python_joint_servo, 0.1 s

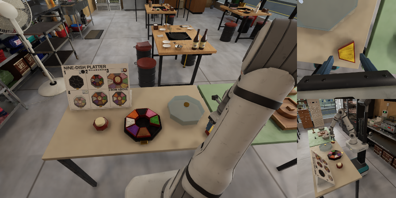R joints 44 20 127 0 33 -55, 350 -283 872, 0 0 -100, 18 -98 0, 74. Torso joints 452. Base. Camera 4 139 1486, 70 -10 -70, -14 -99 0
arm.servo_j([0.775, 0.350, 2.218, 0.004, 0.574, -0.959])
arm.gripper.move(0.074)
torso.move(0.452)
base.move(0.000, 0.000, 0.000)

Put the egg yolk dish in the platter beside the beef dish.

arm.servo_j([0.779, 0.375, 2.225, 0.004, 0.541, -0.963])
